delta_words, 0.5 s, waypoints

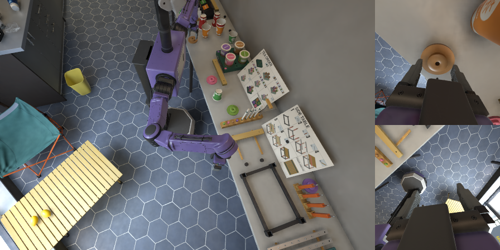R 140 833 194, 0 100 0, -17 0 -99, 94. L 52 1218 1523, 0 100 0, 85 0 -53, 74. Base. Camera 1264, 0 91 41, 100 0 0

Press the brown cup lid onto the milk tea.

R left 1 up 1 away 1 L down 22 tipaway 0 B500500500
